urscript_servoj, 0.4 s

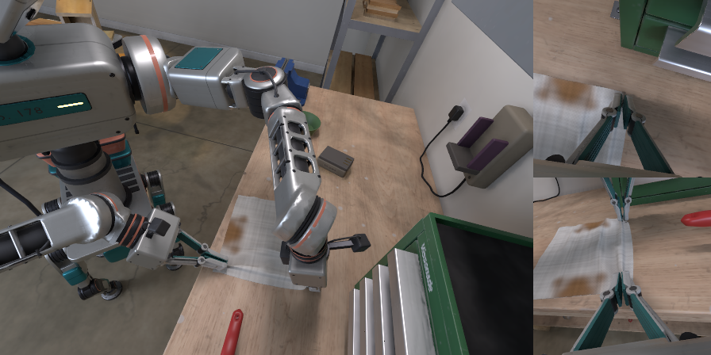R joints 93 2 -84 92 -154 57 30, 623 246 901, 47 70 -53, 83 -56 0, 2. L joints -59 147 71 63 121 -105 -70, 766 411 905, 15 27 -95, 76 -65 -7, 5. Torso joints 174. Camera 858 160 1459, -54 41 -73, 51 85 11
servoj([1.6246, 0.0396, -1.4706, 1.6106, -2.6945, 0.9987, 0.5285]) # right
rq_move(252) # right
servoj([-1.0383, 2.5579, 1.2422, 1.0969, 2.1166, -1.8373, -1.2204]) # left
rq_move(246) # left
set_torso([0.174])

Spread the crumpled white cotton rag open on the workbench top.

servoj([1.6169, 0.0521, -1.4705, 1.6076, -2.6867, 0.9831, 0.5192]) # right
rq_move(209) # right
servoj([-1.0659, 2.5624, 1.2877, 1.0794, 2.0925, -1.8412, -1.2212]) # left
rq_move(234) # left
